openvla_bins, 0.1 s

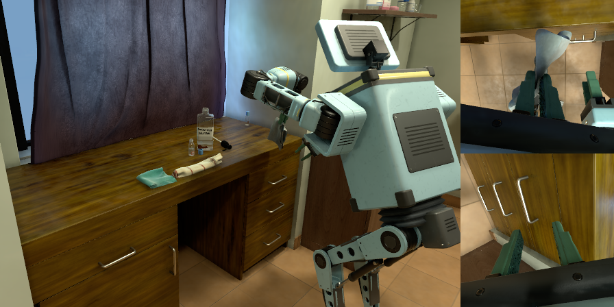R 357 7 1820, -52 52 68, -53 -82 23, 40. L 247 -150 1710, -28 86 42, 84 1 55, 8. Base. Camera 1399, 4 -93 -36

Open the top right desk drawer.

128 134 130 128 128 128 92 128 134 131 128 128 128 15 128 128 128
